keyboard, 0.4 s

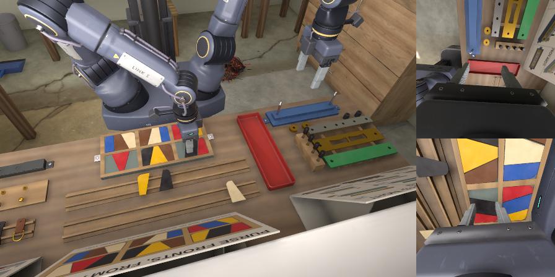R -50 646 514, 0 100 0, -26 0 96, 45. L 292 442 603, 0 100 0, 26 0 -97, 75. Camera 674, 2 77 64, 100 -2 0

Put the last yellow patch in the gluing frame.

R> a20 f2 w1 x38
